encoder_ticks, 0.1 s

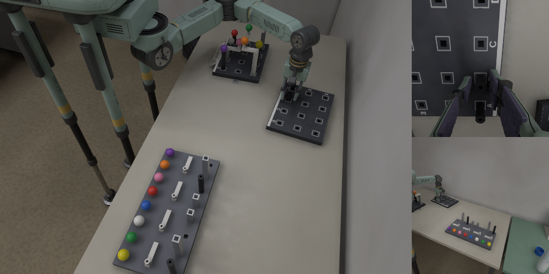R joints -64 95 84 102 84 95 58, 717 109 49, 0 0 -100, -99 12 0, 32. Torso joints 612. Base. Camera 667 -814 876, -19 60 -78, 96 28 -1
1322,3123,3006,3211,3008,3127,2707,32,612,0,0,2048

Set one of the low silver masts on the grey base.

1324,3128,3001,3210,3003,3131,2706,32,612,0,0,2048
